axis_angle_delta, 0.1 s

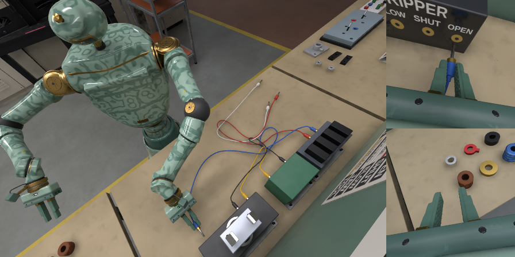R 552 -359 952, 76 9 -64, 12 -99 0, 28. L 687 172 858, 68 35 -64, 46 -89 0, 14. Base. Camera 764 276 1596, -57 -3 -82, 20 97 -17

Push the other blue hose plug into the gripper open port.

right position: 0.0 0.0 0.0
left position: 0.2 0.1 -0.1; rotation: -0.07 -0.38 0.92 0.7; gripper: 0.0
